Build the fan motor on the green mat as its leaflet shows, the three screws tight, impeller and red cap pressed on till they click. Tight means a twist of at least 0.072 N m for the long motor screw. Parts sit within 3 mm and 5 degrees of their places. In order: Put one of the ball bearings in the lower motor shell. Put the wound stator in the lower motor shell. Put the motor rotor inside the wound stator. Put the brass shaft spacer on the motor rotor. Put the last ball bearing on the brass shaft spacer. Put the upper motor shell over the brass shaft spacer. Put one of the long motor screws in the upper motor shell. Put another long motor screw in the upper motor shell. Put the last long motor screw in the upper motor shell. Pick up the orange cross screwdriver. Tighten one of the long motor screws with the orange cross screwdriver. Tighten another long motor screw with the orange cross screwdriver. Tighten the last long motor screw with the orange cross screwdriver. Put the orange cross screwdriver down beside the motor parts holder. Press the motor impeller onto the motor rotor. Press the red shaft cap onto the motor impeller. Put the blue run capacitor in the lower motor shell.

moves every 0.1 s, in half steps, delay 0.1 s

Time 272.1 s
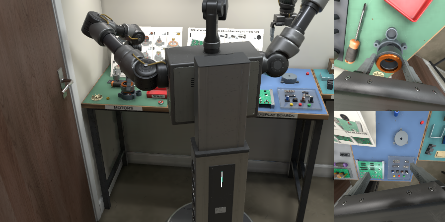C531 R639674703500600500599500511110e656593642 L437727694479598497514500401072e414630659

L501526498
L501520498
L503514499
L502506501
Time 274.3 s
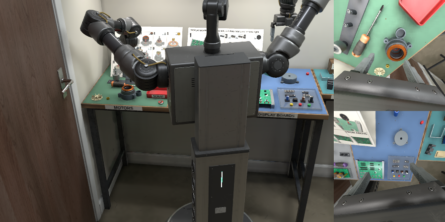C531 R640674703500600500599500511110e656593642 L434719701486599496530500405081e413628657

L445470612510446480500
L447470613513446482500
L446472610515446483500
L445478607517446484500
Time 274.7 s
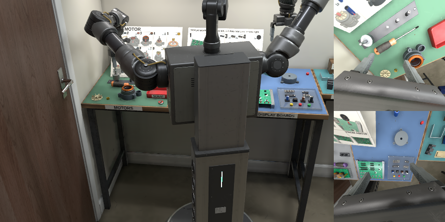C531 R639674703500600500599500511110e656593642 L424712723501600500563499422081e417630662

L447492601516450486500
L466508571511468493500e546534540
L486520534e519524519
L497520508e497510501
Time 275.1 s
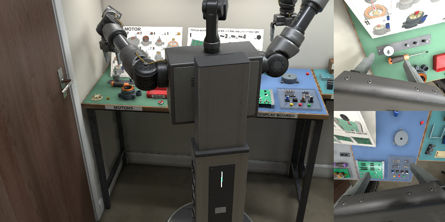C531 R639674704500600500599500511110e656593642 L415711740508599509582499443081e428637672

L500512500502500501500e496506500
hold
L502500504
hold
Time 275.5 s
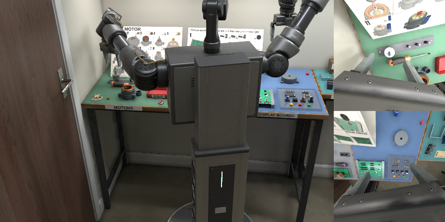C531 R639674703500600500599500511110e656593642 L415713740508599510582500443081e427639672

L500500500
hold
hold
L502512501500500500460
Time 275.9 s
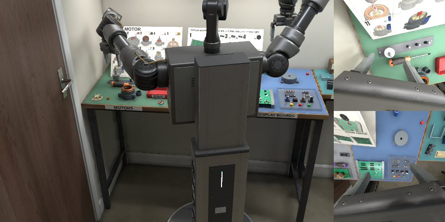C531 R640674703500600500599500511110e656593642 L415713740508599510582500443081e427639672

L506528501500500500460
L506544501500500500460
L504548500500500500460
L500544500502500501470
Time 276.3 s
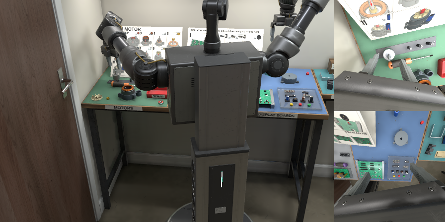C531 R640674703500600500599500511110e656593642 L416719741507599510582500443051e426641672

L500536500
L500522500
L502514501
L500506500
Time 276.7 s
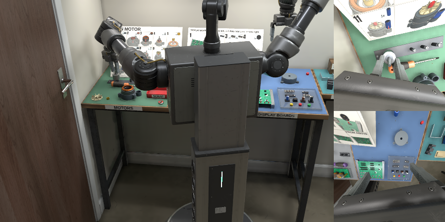C531 R639674703500600500599500511110e656593642 L416726741507599511582501443028e425645672

hold
hold
hold
L500500500500500500478
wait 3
